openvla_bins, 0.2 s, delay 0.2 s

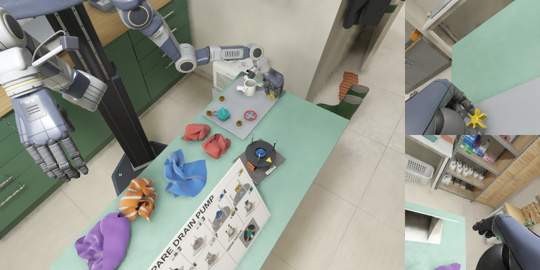R -264 27 539, 7 57 82, 44 72 -53, 96, tips 15 -12 123, 21 106 124, 4 106 125, -13 107 122, -28 104 102. L 334 -194 1252, 8 57 82, -89 -33 31, 8, tips 15 -30 125, 15 -63 126, 7 -44 74, -10 -40 66, -21 -39 59. Base. Camera 966, -7 -57 -82

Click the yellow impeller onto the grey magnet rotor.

128 128 128 128 128 128 255 128 128 128 128 128 128 128 128 128 128 128 128 128 128 128 128 128 128 128 128 128 0 128 123 126 129 134 125 128 128 126 128 128 126 128 128 127 128 128 128
